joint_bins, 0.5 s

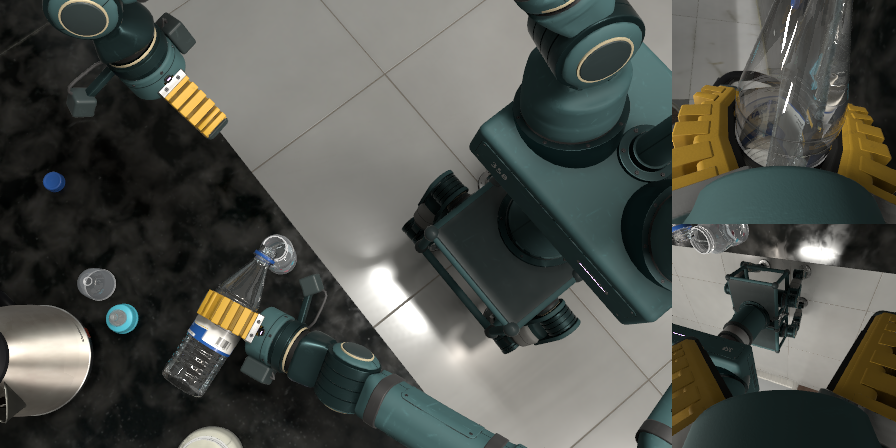R joints 22 25 -3 78 -1 83 -34, 518 -406 241, -11 35 -93, 16 -92 -36, 87. L joints 13 74 48 90 -55 -8 -112, 644 -197 124, 41 -88 -26, -10 24 -97, 57. Torso joints 104. Camera 555 -55 950, -12 -17 -98, -79 62 0

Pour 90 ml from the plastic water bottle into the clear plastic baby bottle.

128 128 128 128 128 128 128 254 126 125 125 129 129 125 127 118 128
